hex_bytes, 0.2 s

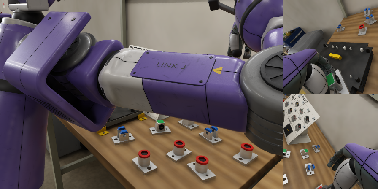R 243 145 567, 0 100 0, 32 0 95, 45, tips 15 17 124, 23 77 125, 6 77 125, -10 40 66. L -458 283 1052, 0 100 0, 1 0 -100, 27, tips 15 -25 124, 24 -66 126, 7 -67 125, -10 -43 56. Base. Camera 451, 0 36 93, 100 0 0

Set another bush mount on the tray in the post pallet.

80080080080080080086980080080080080080080080080080080080094C79D83C80080172AE09800800800800800800800800800800800800800800800
